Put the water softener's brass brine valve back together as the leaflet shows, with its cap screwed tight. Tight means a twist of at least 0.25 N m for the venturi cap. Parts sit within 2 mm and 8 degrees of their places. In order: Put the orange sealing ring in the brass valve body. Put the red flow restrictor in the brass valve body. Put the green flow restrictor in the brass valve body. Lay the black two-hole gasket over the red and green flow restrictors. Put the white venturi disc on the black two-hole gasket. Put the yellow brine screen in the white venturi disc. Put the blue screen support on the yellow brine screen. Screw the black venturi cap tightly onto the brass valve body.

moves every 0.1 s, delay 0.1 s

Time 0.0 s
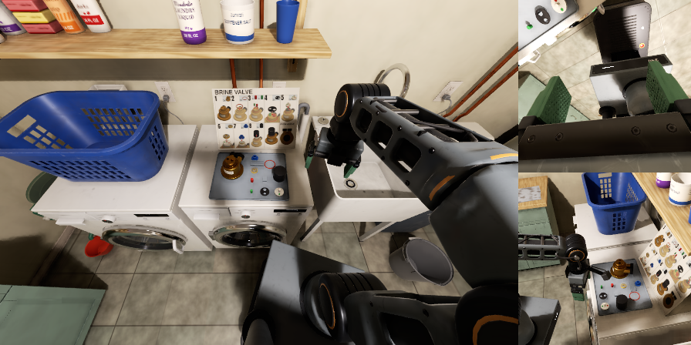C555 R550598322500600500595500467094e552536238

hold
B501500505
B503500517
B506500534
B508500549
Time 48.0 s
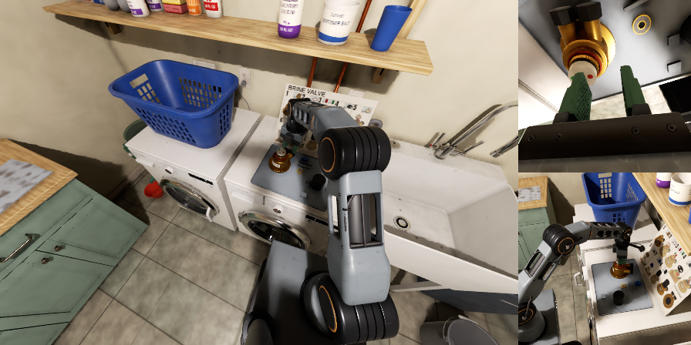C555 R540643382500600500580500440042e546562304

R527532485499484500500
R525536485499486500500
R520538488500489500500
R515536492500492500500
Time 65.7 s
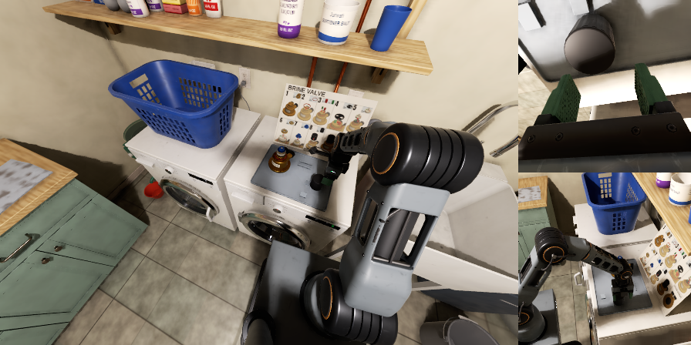C555 R578657353500600501544500590068e563551291

hold
R500500500
hold
R499499500
R498494500500499500500
R495490501500498500500
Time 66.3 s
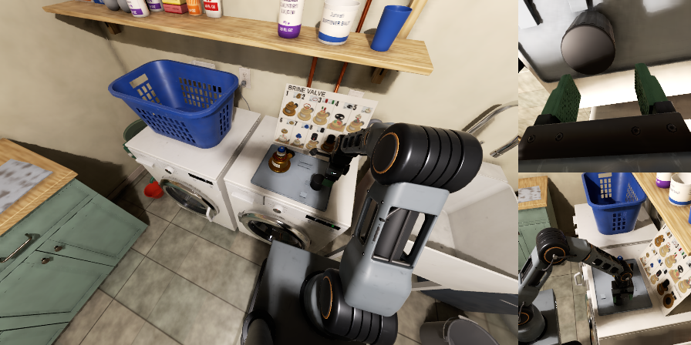C555 R579658353500600500544500590068e563551291

R488494502500495500500
R482501502499493500500
R485506502499494500500
R491508501500497500500
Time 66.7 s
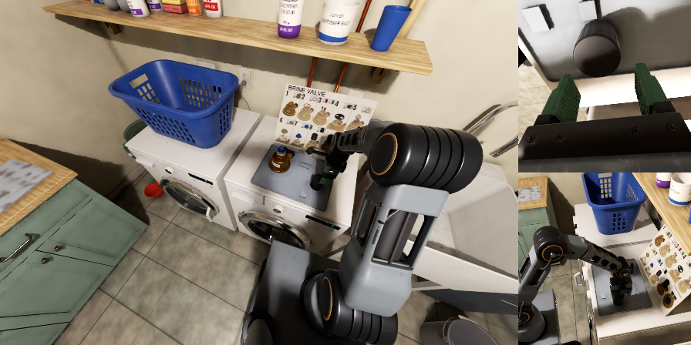C555 R574656353500600500538500593068e561550290

R497506501
R499502500
hold
hold
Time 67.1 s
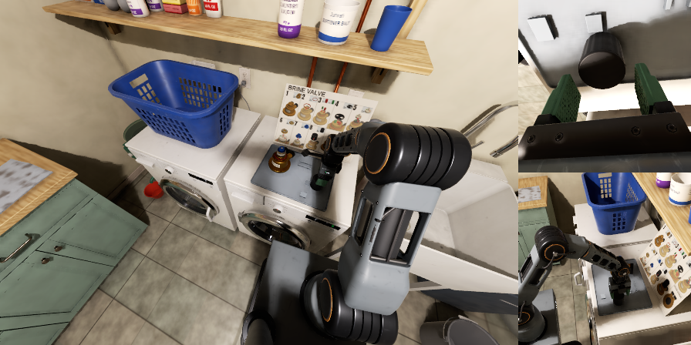C555 R572658354500600500535500594068e560551292

R499502500500497500500
R497506500500494500500
R496514500500494500500
R497521500500495500500
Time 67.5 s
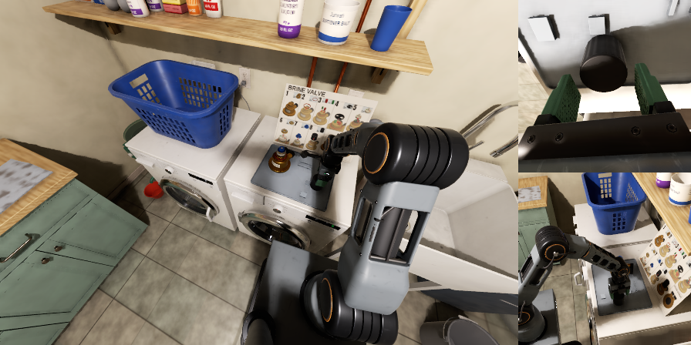C555 R571660354500600500530500595068e560552292

R498522500
R500518500
R500511500
R500507500
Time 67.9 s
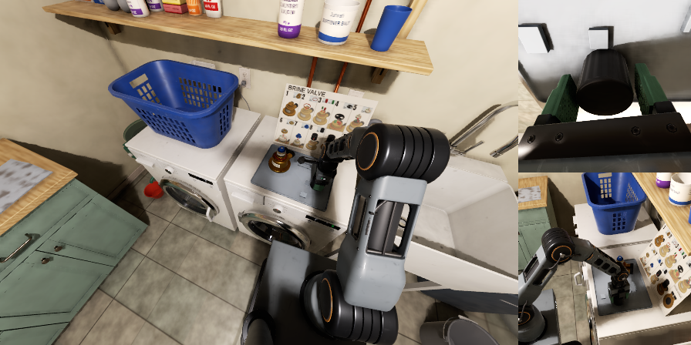C555 R570668354500600500527500596068e561556297

hold
hold
R501500500500500500483
hold
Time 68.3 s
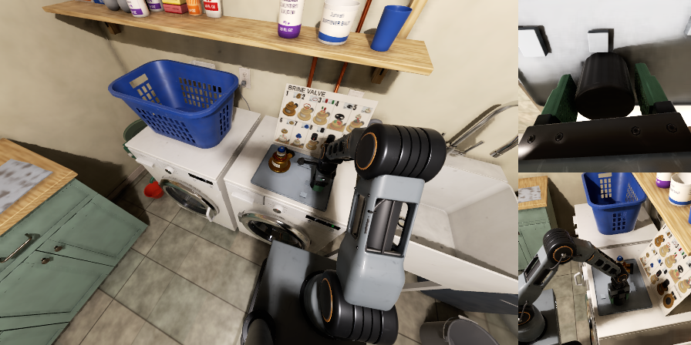C555 R570669354500600500527500596068e561556298

hold
hold
hold
hold
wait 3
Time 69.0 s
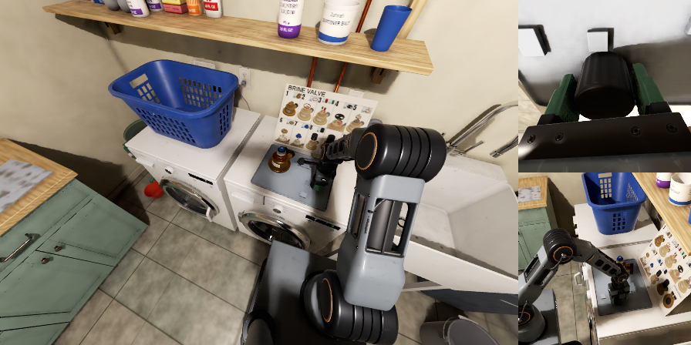C555 R571669354500600500527500596058e561556298

hold
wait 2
R499490500500500500490
R498478502500499500500
R491465507500496500500
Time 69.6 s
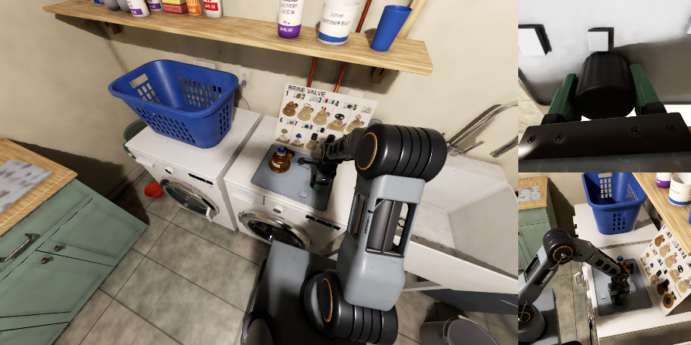C555 R570668353500600500527500596057e561556297

R483457513500493500500
R474457520500489500500
R467463526500486500500
R462471529500484500500
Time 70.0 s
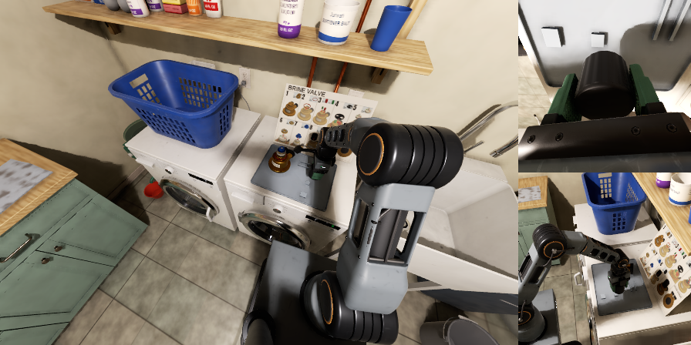C555 R564651359500600500517500599057e557551292

R460476530500483500500
R458480532500482501500
R457484533500482501500
R459488532500483500500
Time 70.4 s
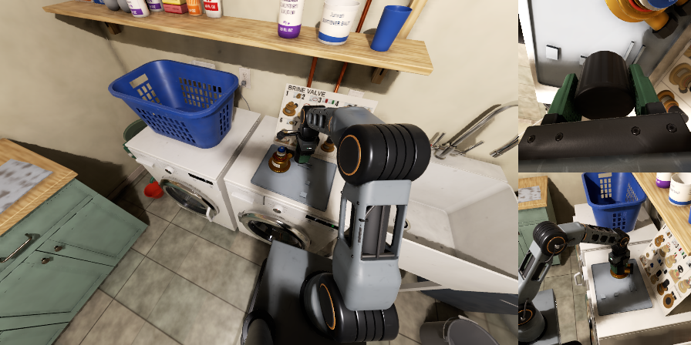C555 R547640372500600500492500600056e550554296

R464492529501484500500
R474498520501488501500
R484502512500493501500
R493502505
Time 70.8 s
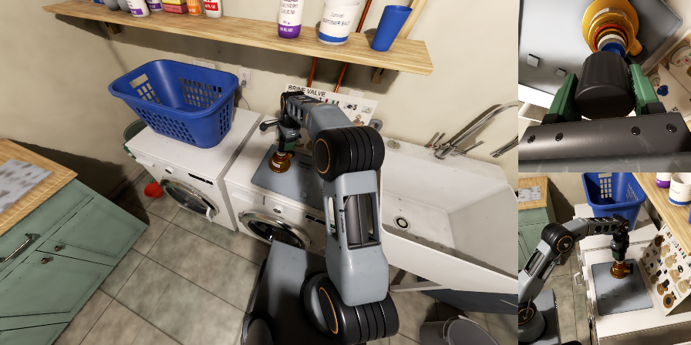C555 R532637384500600500469500595056e543563304

hold
hold
hold
R501503500
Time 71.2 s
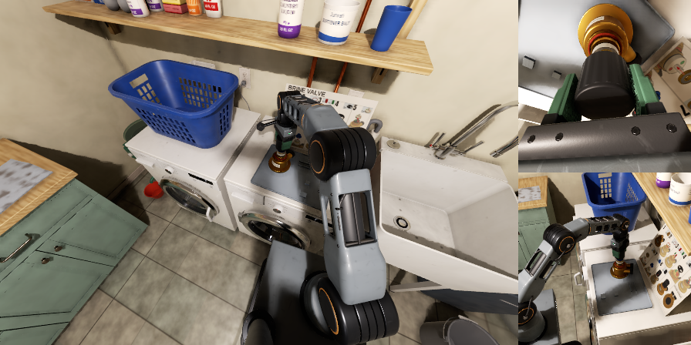C555 R530637386500600500467500594056e542564305

R501506500
R501511500
R501515500
R501517500
